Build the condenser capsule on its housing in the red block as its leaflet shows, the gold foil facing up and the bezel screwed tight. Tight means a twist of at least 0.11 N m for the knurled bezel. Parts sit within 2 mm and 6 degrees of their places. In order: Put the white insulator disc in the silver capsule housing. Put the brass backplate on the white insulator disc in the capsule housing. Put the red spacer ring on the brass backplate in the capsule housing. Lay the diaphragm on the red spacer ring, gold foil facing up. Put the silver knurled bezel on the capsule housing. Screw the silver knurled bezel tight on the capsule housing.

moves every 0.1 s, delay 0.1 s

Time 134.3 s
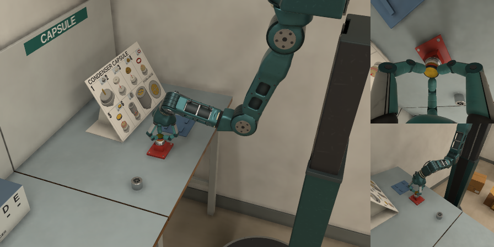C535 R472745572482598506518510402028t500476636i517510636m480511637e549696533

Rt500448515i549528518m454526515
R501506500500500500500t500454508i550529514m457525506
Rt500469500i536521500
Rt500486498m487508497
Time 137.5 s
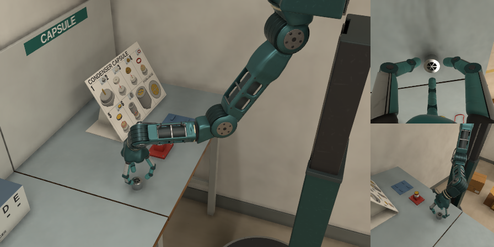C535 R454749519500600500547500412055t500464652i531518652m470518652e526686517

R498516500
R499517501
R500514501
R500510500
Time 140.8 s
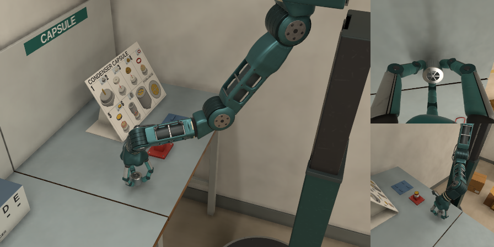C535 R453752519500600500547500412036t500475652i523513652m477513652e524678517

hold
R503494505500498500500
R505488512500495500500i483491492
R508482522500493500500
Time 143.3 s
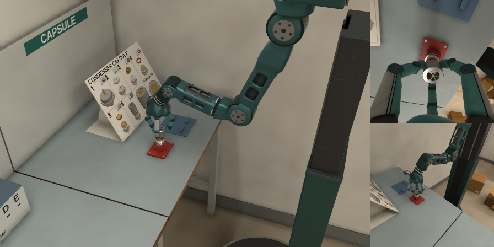C535 R471738573500600500582500443036t500475652i523513652m477513652e546688537

R499504500i482492492
R500506500i482492492
R501508500i482492492
R501509500i482493492
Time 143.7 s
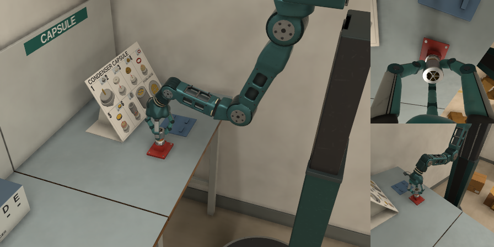C535 R471740573500600500582500443036t500475652i523513652m477513652e546688537

R500509500i482493492
R500508500i482493492
R500507500i483493492
R500505500i482493492
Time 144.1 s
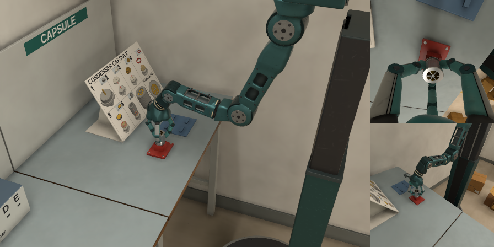C535 R471744573500600500582500443034t500476651i522513652m478513652e546688537

R500503500i482493492m516490493
Rt500509496i486492494m516491493
hold
hold
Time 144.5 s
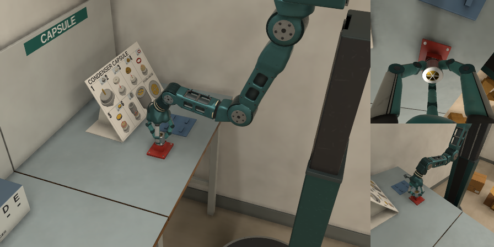C535 R471746573500600500582500443030t500478651i520512651m479512652e546688537

R500501501500516500500
R500501500500534500500
R500502500500548500500
R500502500500554500500
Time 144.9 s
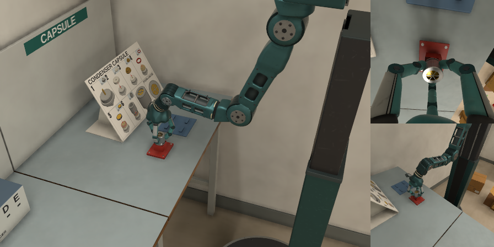C535 R471745573500600500567500425033t500477651i521512652m478513652e545688536

R500502500501557499500
R500502500501558499500
R500502500500558499500
R500502500500558500500
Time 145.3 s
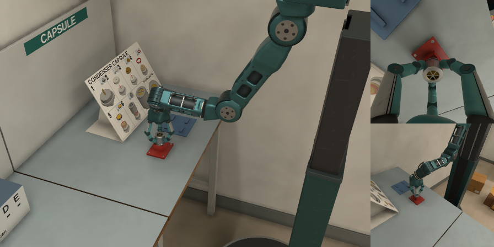C535 R472745573500600500493500400035t500476651i523513652m477513653e534683537

R500503500500558499500
R499502500500558499500
R499502500500558499500
R499503500500558499500
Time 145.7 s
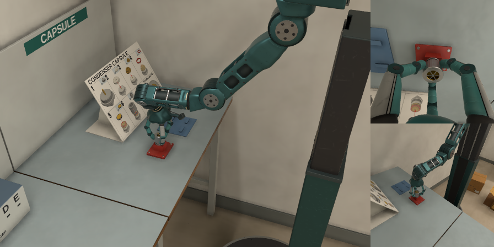C535 R472745572499600500421499438035t500476651i523513652m477513653e520674542

R499503500500557499500
R499502501500558500500
R499502501499558500500
R499503501499558500500
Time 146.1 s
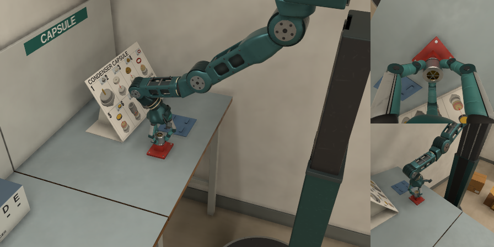C535 R472746572499600501401499516035t500476651i523513652m477513653e511663551

R499503501499558500500t500511496i482490492m519490491
R499502501500558500500
R499503502500558500500
R500503502500558501500
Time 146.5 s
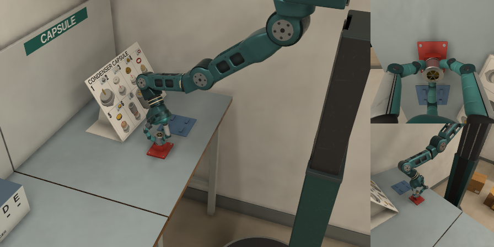C535 R472746572500600501446499584035t500476651i523513652m477513653e516666556

R500503502500558501500
R500502502499558501500
R500502502499558501500
R501503502500558501500
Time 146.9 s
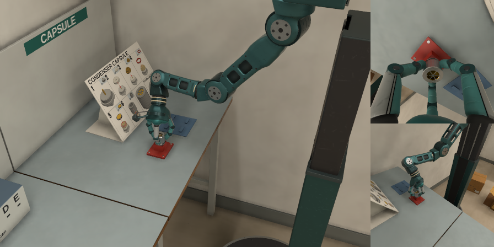C535 R471746572500600501525499597035t500476651i523513652m477513653e530677553

R501503502500558500500
R501503501500558500500
R501503501500558500500
R501503501501556501500
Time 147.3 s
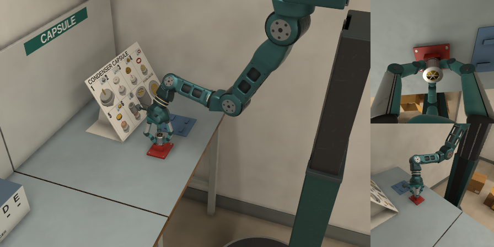C535 R471746572501600500589499546035t500476651i523513652m477514653e542685545

R501503501501547501500i482490492m520490491
R501502501501535501500i482490492m520490491
R501502501501519500500i482490492m520490491
R501503501500507500500i482490492m520490491
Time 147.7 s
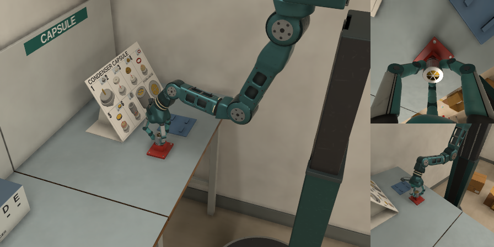C535 R471746573500600500598500480035t500476651i523513652m476514653e547688539

Ri482491492m520490491
R501502500i482491492m520490491
Rt500508497i486493494m515493493
Rt500503499i495497498m505497498
R501503500500499499500t500499500i501500500m499500500
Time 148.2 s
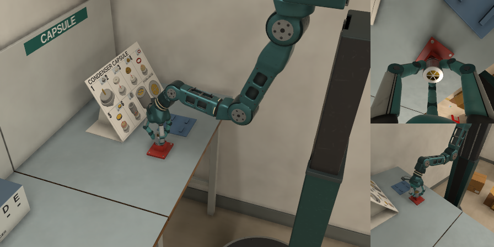C535 R471746573499600500597500474036t500476651i523513652m476514653e547688538

R501503500500497499500
R501502500500494500500t500498500i501501500m499501500
R501501500500481500500t500498500i502501500m498501500
R502501500500467500500t500494500i505503500m495503500
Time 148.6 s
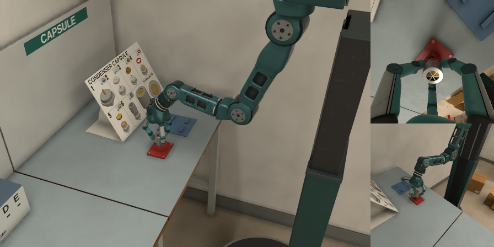C535 R471746573500600500598500481040t500474652i524514652m474515653e547688539

R501500501500454500500t500492500i505503500
R500500500500447500500t500492500
R498499500500444500500t500496500m499500499
R499499500500443500500t500500501
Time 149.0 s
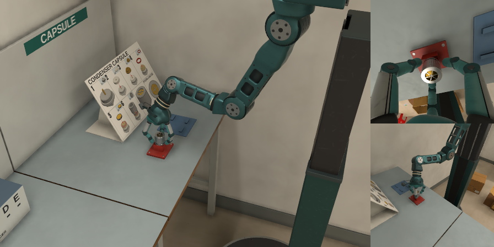C535 R472746572500600501588499547053t500465652i529517652m470517653e544686544

R499499501499443500500
R499500501499443500500
R499499500500443499500
R499499500500443499500
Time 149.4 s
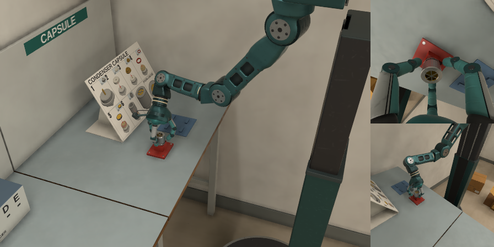C535 R471746572500600500524500597052t500466653i530517652m470517652e532679552

R500499500500443499500
R500499499500444500500
R499499500500444500500
R499499500500443499500
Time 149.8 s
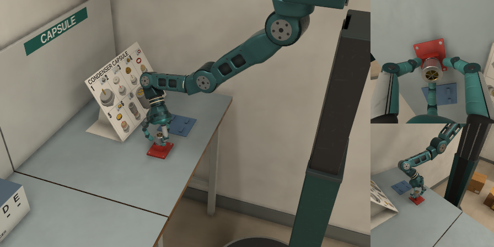C535 R471746572499600500445499584052t500466653i530517652m470517652e518667557

R500499500500443499500
R500499499500443500500
R499499499501443500500
R500500499501444500500
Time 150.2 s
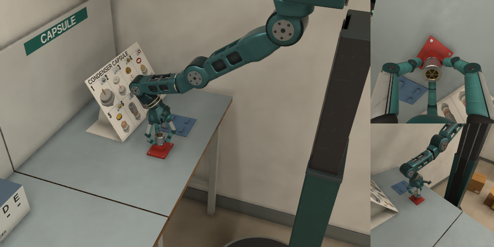C535 R471746573500600499401500516052t500466653i530517652m470517652e510661553

R500500499501444500500
R501500499501443500500
R500500499501443500500
R501501499500443500500
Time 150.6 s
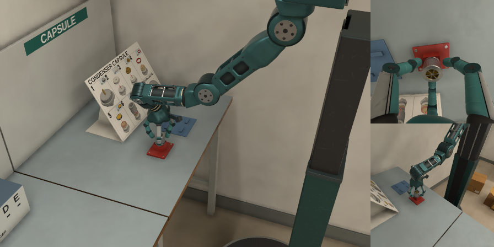C535 R471746572500600500421500438052t500466653i530517652m470517652e517672543

R500501500500443500500
R501500499500443500500
R501500499500443501500
R501500500500444501500
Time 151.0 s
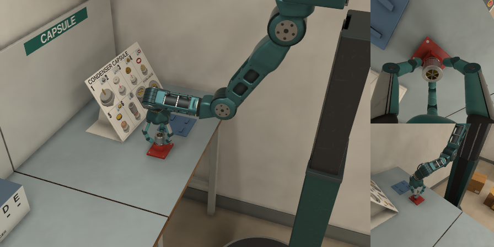C535 R471746572501600499493500400052t500466653i530517652m470517652e531682537

R500500500500444501500
R500500500500445501500
R500500501500454501500
R500500501500466501500
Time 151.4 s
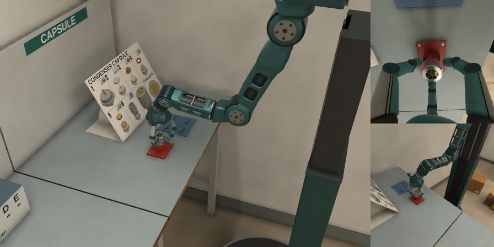C535 R472746572501600500566500425052t500466653i530517652m470517652e544688536

R500500500500481501500
hold
hold
hold
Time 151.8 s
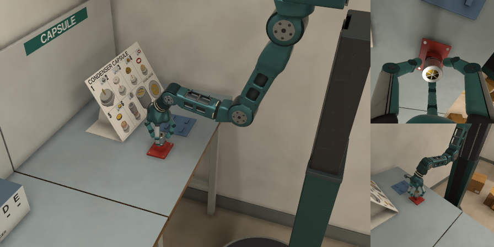C535 R471746572500600500582500443052t500466653i530517652m470517652e547689536

R500500500500501500500t500506499i496498500m503498500
hold
R500501500500502500500t500505500i496498500
R499500500500503500500t500504500i496498500m503498500
R499500500500503500500t500504500i496498500m503498500
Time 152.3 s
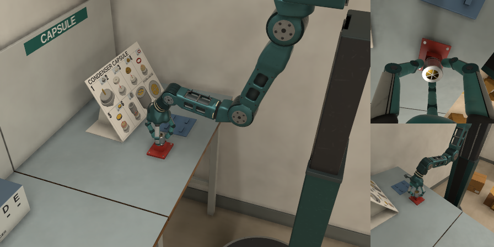C535 R472746572500600500581500442044t500471652i526515652m473516652e547689536

R500500500500504500500t500505500i496498500
R500500500500509500500t500499500i501500500m503498501
R501500500500515500500t500499500m503498501
R501501499500525500500t500503499i496498499m502499500
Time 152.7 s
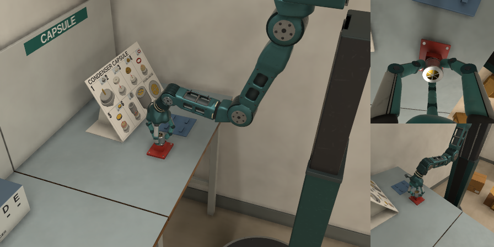C535 R471746572500600500576500435039t500474653i525514653m475514652e546688536

R500501499500536499500t500509497i490494496m507496496
R500501500500546499500t500513495i486492494m511494494
R500500500500552500500t500514495i486492494m512493494
R500500500500555500500t500515495i485491494m513492494
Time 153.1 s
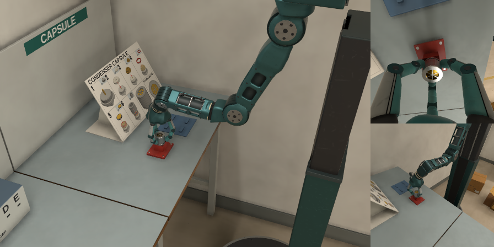C535 R471746572500600500537500407037t500474652i523513652m477513652e541687536

R500499500500555500500i484491493m514492494
R500499499500555500500
R500500499500555500500t500514494
R500500500499556500500
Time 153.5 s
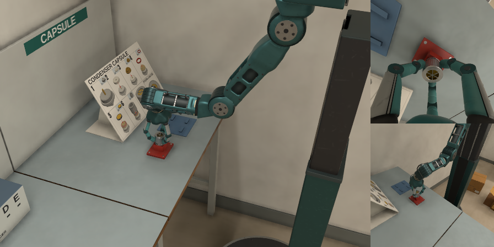C535 R472746572500600500459500409036t500474653i523513652m478513652e528680538

R500500500499556500500
R499500500500555500500
R499499500500555500500
R500499500499555500500
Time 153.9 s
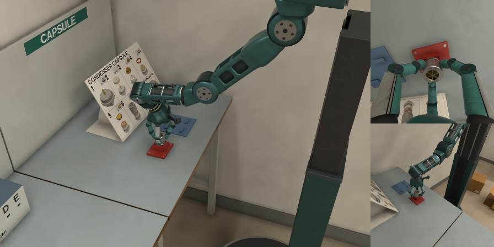C535 R472746572500600501406500467036t500474652i523513652m478513652e515669546

R500500500499555500500
R500500500500556500500
R500500500500556500500
R500500501500555501500
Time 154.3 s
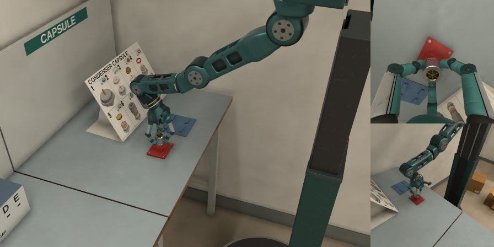C535 R472746572500600501411500545036t500474652i523513652m477513652e510661554

R500500501500555501500
R500500501500556501500
R500500500500556501500
R500500501500555501500
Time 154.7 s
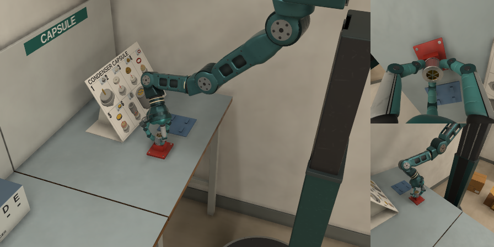C535 R472746572500600501471499596036t500474652i523513652m477513652e521670556

R500500501500555501500
R500500501500555500500
R501499500500556500500
R501499500501556501500i484490493m513491494
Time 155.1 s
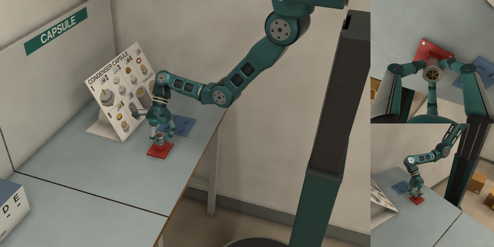C535 R472746572501600500549500587036t500475652i523513652m477513652e534680551

R501500500501555501500t500514494m513491494
R501500501501555500500m513491494
R501500501501554500500i484490492m513491494
R500500500501545500500i484490492m513491494
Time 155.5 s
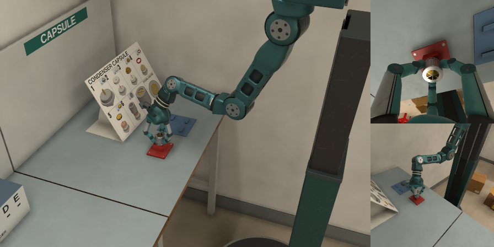C535 R471746572501600499597500524036t500475652i523513652m477513652e545687542

R501500500501533500500i484490492m513491494
R501499500501518500500i483490492m513491494
Rm513491494
Rt500512496i486491494m510492496
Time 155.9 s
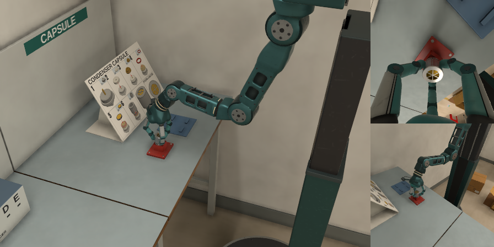C535 R471746572500600499597500475036t500475652i523513652m477513652e548689538

R501499500501500500500t500510496i488493495m508494497
Rm508494496
Rm508494496
R500500500t500508497i491494496m506495497
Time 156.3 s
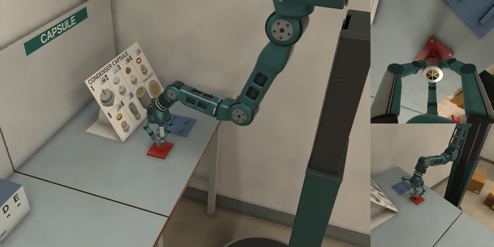C535 R471746572499600500597501474036t500474652i523513652m477513652e548689538

Rt500503499i497498499m502498499
R501500500500499499500t500499500i501500500m499500500
R501500500500497499500t500499500m499501500
R501500500500494500500t500498500i501501500m498501500
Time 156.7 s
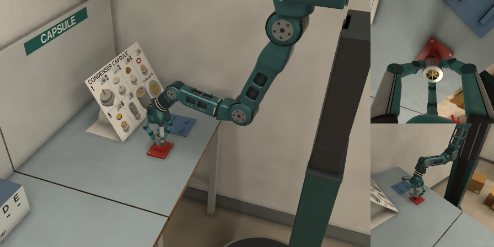C535 R471746572500600500597500475038t500473652i524514652m476514652e548689538

R501500500500481500500t500498500i502501500m498501500
R500500500500466500500t500494500i505503500m495503500
R500500501500454500500t500493499
R500500501499447500500t500495500
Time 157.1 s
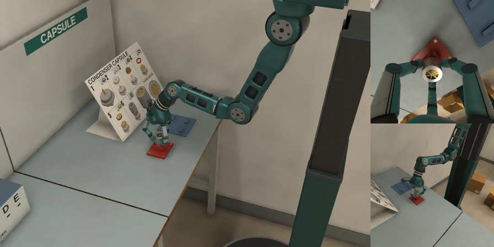C535 R472746572500600501600499502044t500470653i526515652m474515652e547688540

R499500501499444500500t500499500
R499500500500444500500
R499499500500444500500
R500499500499443500500
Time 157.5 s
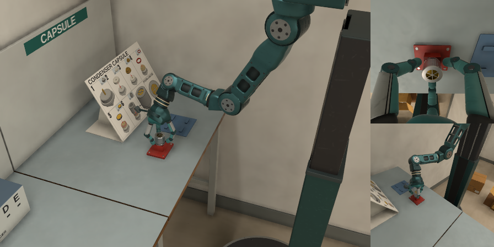C535 R472746572500600501569499572052t500466652i530517652m470517652e539683548

R500499501499443499500
R500500501500444499500
R499499500500444499500
R499499499500443499500
